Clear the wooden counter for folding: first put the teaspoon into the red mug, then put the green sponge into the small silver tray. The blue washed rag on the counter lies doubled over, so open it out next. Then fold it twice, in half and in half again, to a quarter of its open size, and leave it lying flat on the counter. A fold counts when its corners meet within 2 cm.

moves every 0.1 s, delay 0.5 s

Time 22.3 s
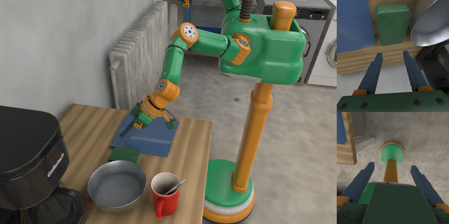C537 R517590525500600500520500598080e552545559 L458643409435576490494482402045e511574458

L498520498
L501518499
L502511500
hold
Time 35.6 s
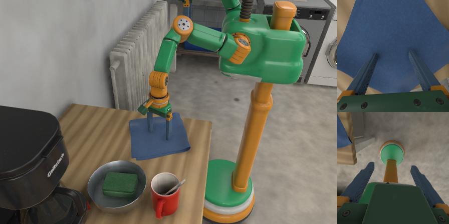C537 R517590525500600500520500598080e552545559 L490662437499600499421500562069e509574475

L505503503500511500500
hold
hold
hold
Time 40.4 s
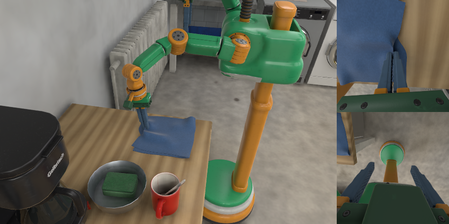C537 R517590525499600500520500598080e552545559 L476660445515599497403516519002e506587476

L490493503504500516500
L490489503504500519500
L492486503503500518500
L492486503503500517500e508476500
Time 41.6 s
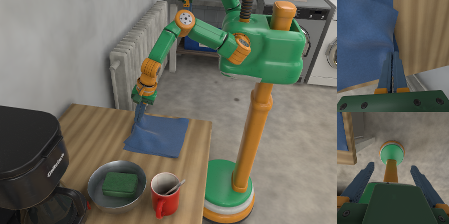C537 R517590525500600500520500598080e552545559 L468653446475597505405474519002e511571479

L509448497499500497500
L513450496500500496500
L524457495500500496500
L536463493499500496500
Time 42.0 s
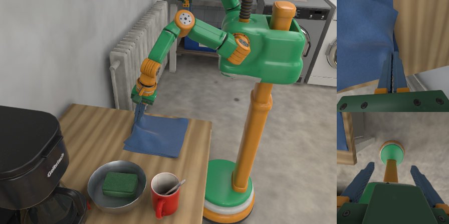C537 R516590525500600500520500598080e552545559 L468649446475597505405474519002e512569480

L544469492499500496500
L549474492500500496500e520481501
L550478492500501495500e520482500
L551482491499501494500e518486500
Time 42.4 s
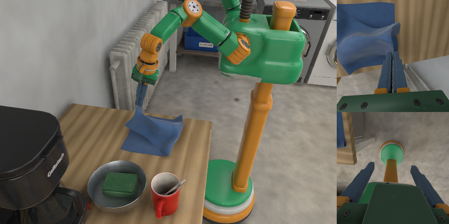C537 R517590525500600500520500598080e552545559 L474628444479598504404479519002e518560482

L553491490499500494500e515489501
L554501491499500493500e512492499
L555508491499500492500e510493497
L555512490498500492500e509494495
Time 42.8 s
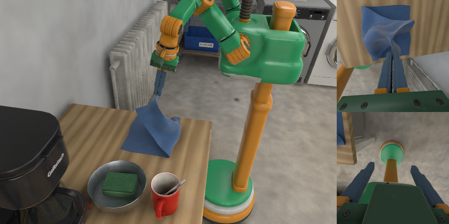C537 R517590525500600500520500598080e552545559 L497615439483599503403483520002e527551484

L554514490498500493500
L553516491499500493500e503497490
L551521491499500494500e498499485
L547526492499500495500e495501479
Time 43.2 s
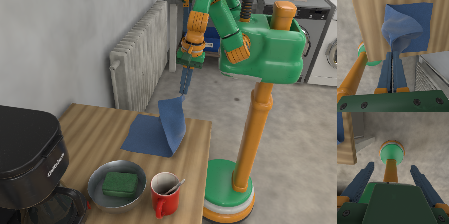C537 R517590525500600500520500598080e552545559 L519616435491600502402490520002e534546483

L542532492e497501471
L537537493e498503463
L531543495499500499500e500507456
L523546497499500501500e506511450
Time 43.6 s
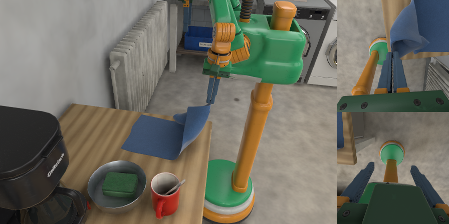C537 R517590525500600500520500598080e552546559 L538623431496600501402496520002e537544477

L515549499499500503500e515516447
L508551500499500504500e524521447
L500552502500500504500e522530449
L495550504501500505500e509540456
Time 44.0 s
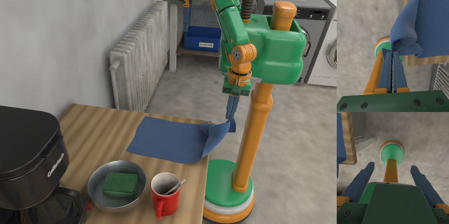C537 R517590525500600500520501598080e552546559 L553639428497600501402497520002e538545460

L490550506501500506500e497549463
L487546504500499506500e492549473
L491528502500499504500e495532485
L497509501e499511495
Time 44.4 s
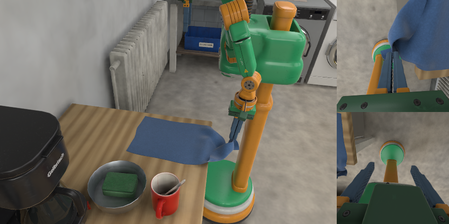C537 R517590525500600499520501598080e552546559 L555665427490599503403489520002e546555437

Le499502500
hold
hold
hold
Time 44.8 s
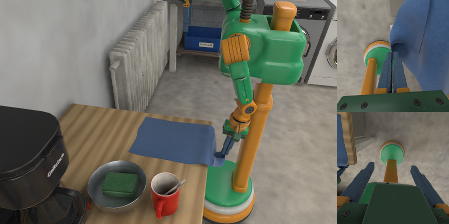C537 R516590524500600500520500598080e552545559 L551680428483599504403483519002e544574425

hold
hold
L501500500
hold
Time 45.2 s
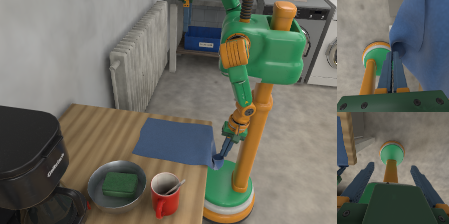C537 R517590525500600500520500598080e552546559 L551680428483598503403483519002e544574425

hold
hold
hold
Re496501502
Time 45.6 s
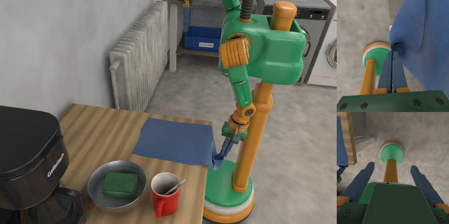C537 R517590525500600500520500598080e552546559 L551680428483598503403483519002e544574425

Re490505506
Re486509508 L500500501
Re484511507
Re484511505
Re484512503 L501500501
R501501500500500501460e484514503
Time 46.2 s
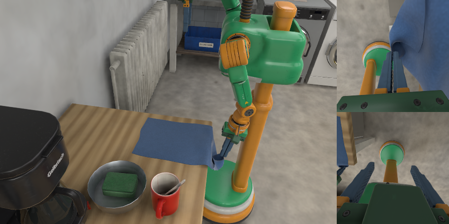C537 R517590524500600500520500598080e550546561 L551680428483598503403482519002e544574425

R501511490494499502460e486514509
R501525478487499502460e488514518
R502532471483499502460
R503533469481498502468
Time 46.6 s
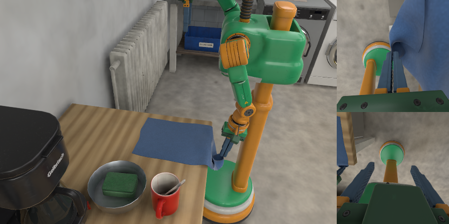C537 R517590525500600500520500598080e543551564 L551680428483598503403483519002e544574425

R502532469481498503500
R502532469481499503500
R503531469481499502500
R503532469481498502500
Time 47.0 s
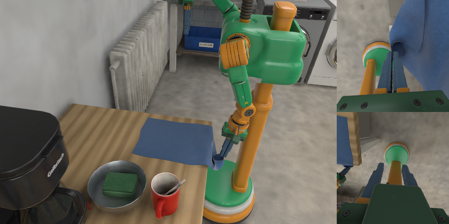C537 R516598518497599488519513597021e538558570 L551680428483598504403483519002e544574425

R502531469481498502500
R502531469481498502500
R502530470481499503500
R503530470481499503500
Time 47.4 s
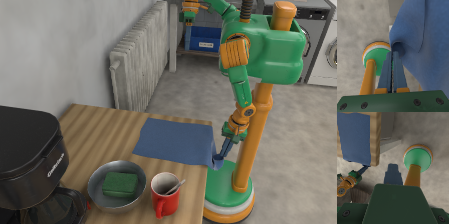C537 R517614502493591458516542589000e533567576 L551680428483598503403483519002e544574425

R504530470481498503500
R503531469482498503500
R503531467484498502500
R503532463487499502500
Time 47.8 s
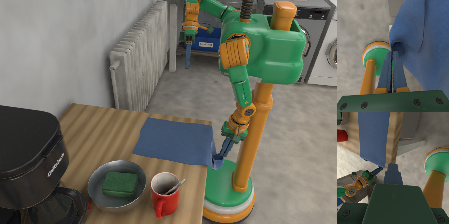C537 R517627488491576435512565575000e528578578 L551680428483598503403483519002e544574425

R502531460493500501500
R502530457497500501500
R501529456
R501528458
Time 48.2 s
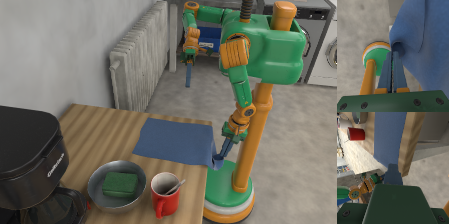C537 R517639476490558419507581558000e525597573 L551680428483598503403483519002e544574425

R501524472
R501517491
R501509501
R500504503
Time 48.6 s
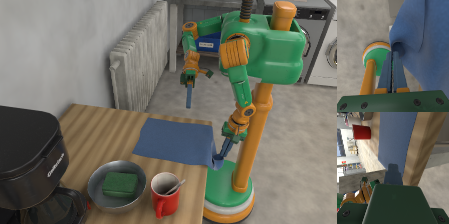C537 R518652457491550414506587549000e527611556 L551680428483598503403483519002e544574425

hold
R501502501
hold
hold
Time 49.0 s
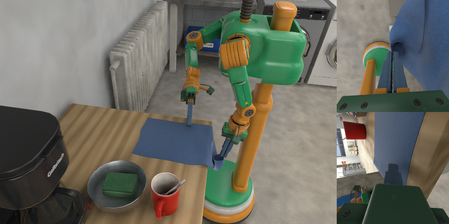C537 R518661447491550414505587549000e530615547 L551680428483598503403483519002e544574425

hold
R501503501 L501500501500500500540
R500504501 L501497500499500500540
L506481498499500498540e490486510
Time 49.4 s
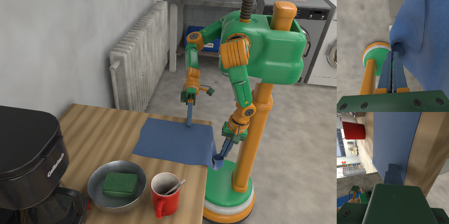C537 R518661447490549414505587549000e530615547 L551680428483598503403483519002e544574425

L509464496499500497533e478474522
L499454498499500496500e468469536
L486452500500500496500e466468548
L473457502500500496500
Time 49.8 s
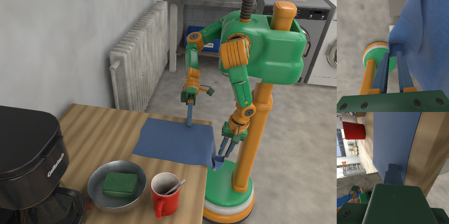C537 R518661447490549413505587549000e530615547 L552679428483599503403483519046e544574425

L464466503500500496500
L455482503500500496500
L449496504500500497500
L444503504500500498500
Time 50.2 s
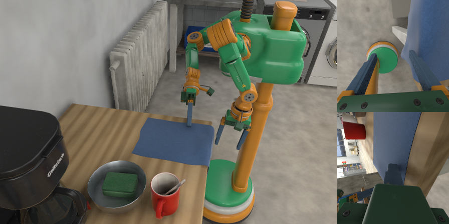C537 R518661447490549413505587549000e530615547 L550661427488599501403488520070e532560440

L444506504500500499500
L444507504499500499500
L448506504499500499500
L468503504
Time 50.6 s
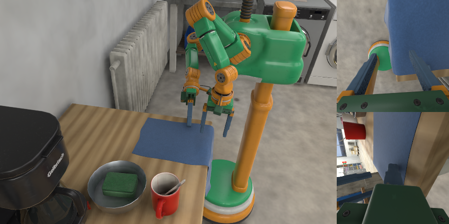C537 R518661447490549413505587549000e530615547 L532652428496600500402496520070e519559463

R501504501 L488501502
hold
hold
hold
